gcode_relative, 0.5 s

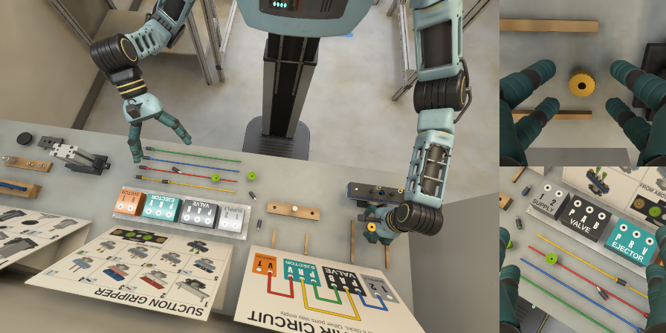R 447 -302 286, 58 34 -74, 50 -87 0, 112, tips 19 -66 131, 19 66 131, -19 66 131, -19 -66 131. L 526 329 48, -1 0 -100, -100 -1 1, 42, tips 19 29 131, 19 -29 131, -19 -29 131, -19 29 131. Base. Camera 649 -21 803, -33 -9 -94, -16 99 -4

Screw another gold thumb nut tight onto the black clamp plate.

T2 G91 G1 X0.8 Y-2.4 Z-31.0 A0.0 B0.0 C0.0 S41.8
